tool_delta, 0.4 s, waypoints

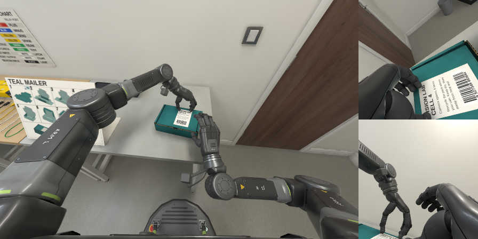R 64 377 303, -29 40 87, 15 -88 45, 65, tips 15 7 124, 21 87 125, 4 87 125, -13 87 122, -27 90 109. L 31 453 483, 0 100 0, -100 0 5, 48, tips 15 -17 124, 21 -80 125, 4 -80 125, -13 -78 121, -27 -80 109. Base. Camera 1385, 0 74 67, 100 0 0

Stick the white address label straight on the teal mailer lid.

R500500500500500500515t500491500i500510500m500509500r500509500l500507497 L500499475499500499509t500506500i500497500m500497500r500495500l500494500 B500500500
